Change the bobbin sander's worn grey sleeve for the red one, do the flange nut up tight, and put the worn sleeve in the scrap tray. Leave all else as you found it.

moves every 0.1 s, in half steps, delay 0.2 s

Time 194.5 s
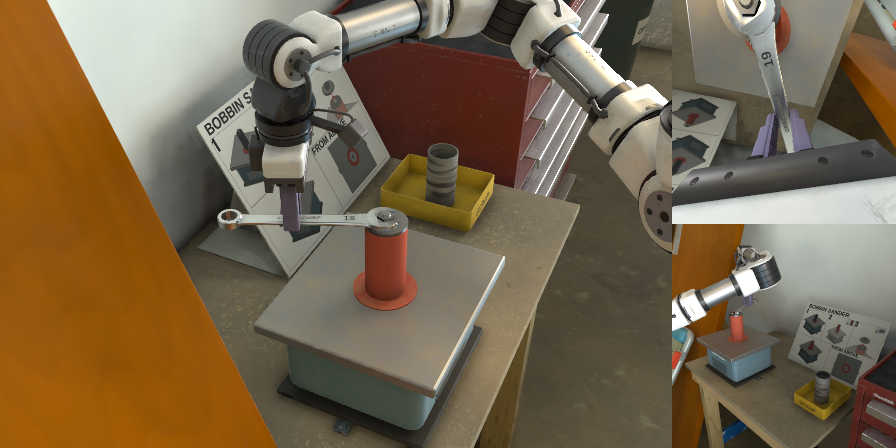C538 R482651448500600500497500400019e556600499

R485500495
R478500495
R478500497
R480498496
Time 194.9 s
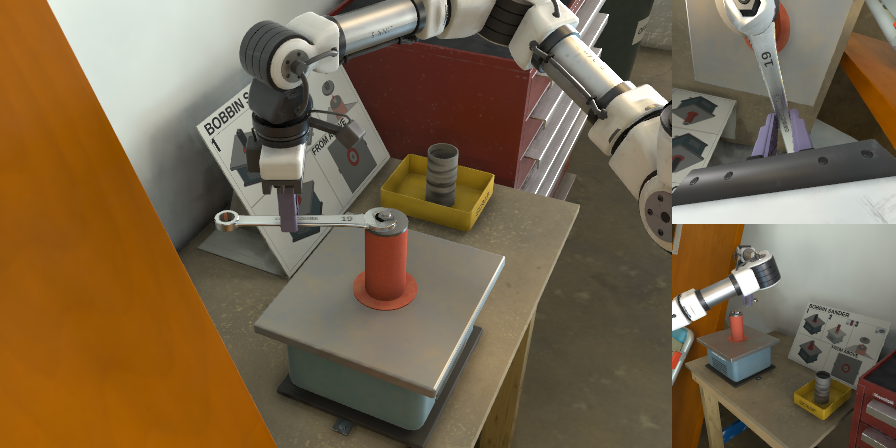C538 R481651447500600500498500400019e554600498

R480498496
R480496496
R483496495
R490498497
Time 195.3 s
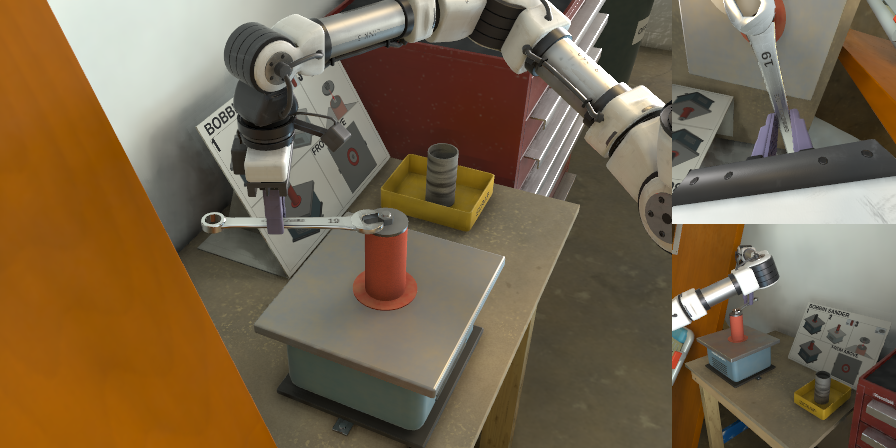C538 R476651446500600500498500400019e551600496

hold
hold
R500498500
R500496500
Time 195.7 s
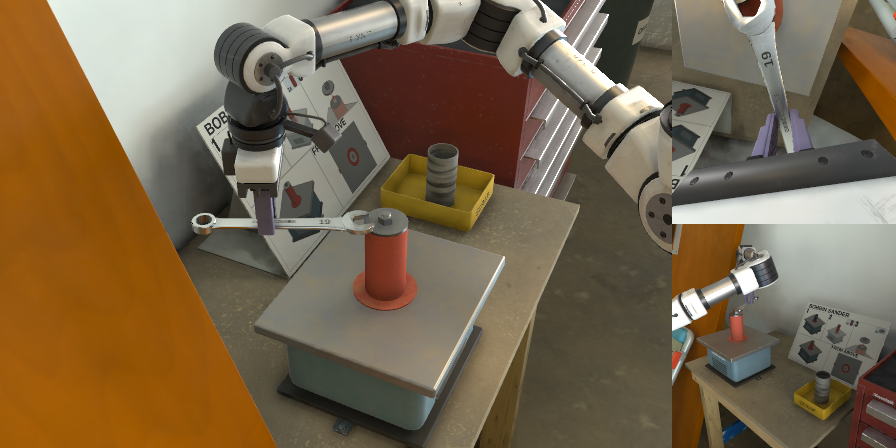C538 R474651445500600500498500400019e549600495

R496478501
R497460503501498498500
R512448514501490498500
R533448527500480500500
R554460542500470500500
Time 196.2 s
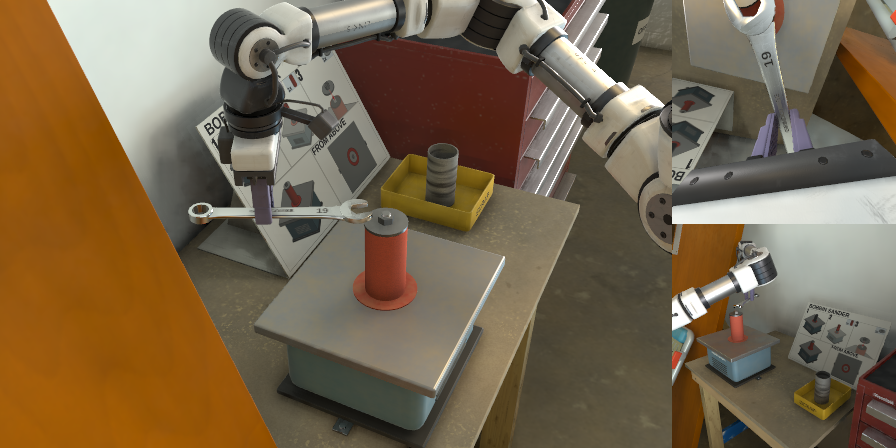C538 R474645446500600500500500400019e549598494

R566478550498464499500
R571490554499462497500
R573494555501462498500
R577496554501466498500
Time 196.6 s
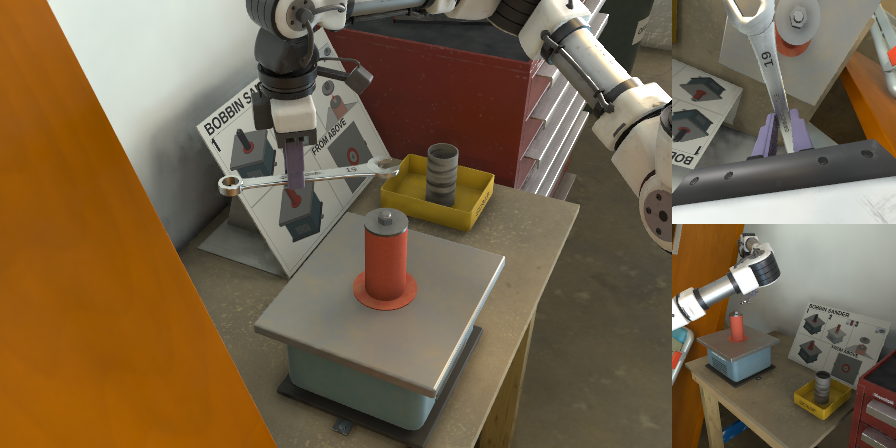C538 R485639455500600500522500402019e559597500

R581498555500468500500
R583502556500470500500
R585506555501472498500
R585508555501476498500e600508521
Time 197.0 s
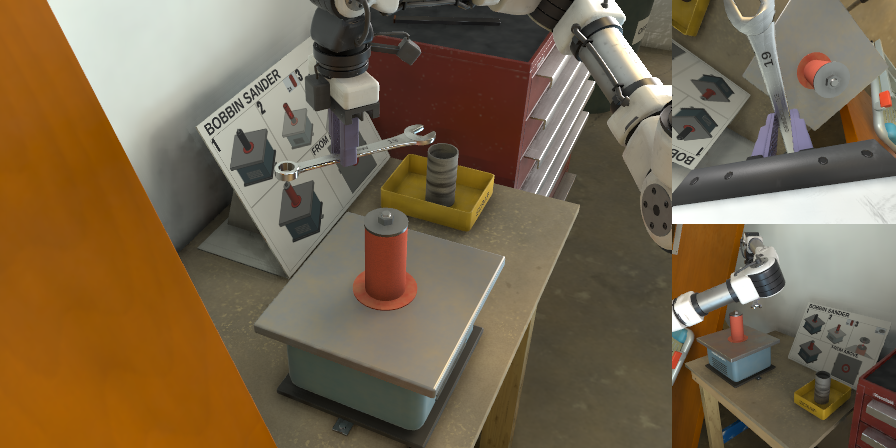C538 R501638466499600500545501411019e575600509

R588512553501476498500e605506514
R589512551501476498500e604514510
R587514549499476497500e609506501
R587516549499478497500e611504493
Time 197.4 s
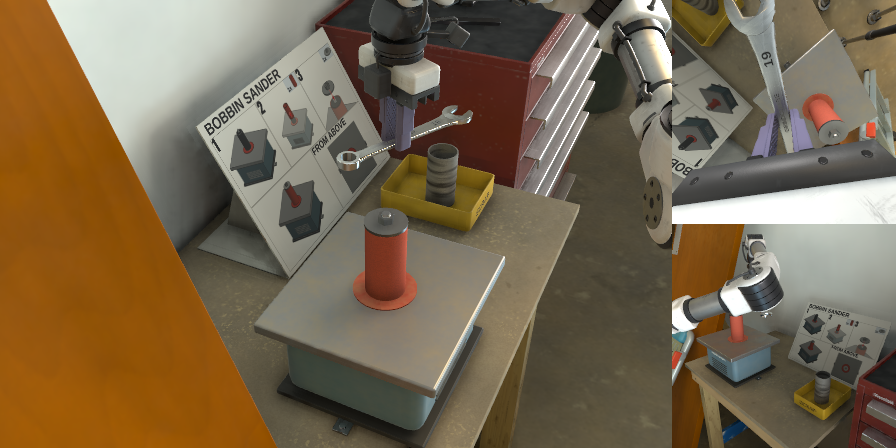C538 R519640477499600501561501421019e596603514

R590518547500478500500e617498483
R586524546500478500500e609514480
R582530545501478498500e603512474
R578540544501480498500e596516468
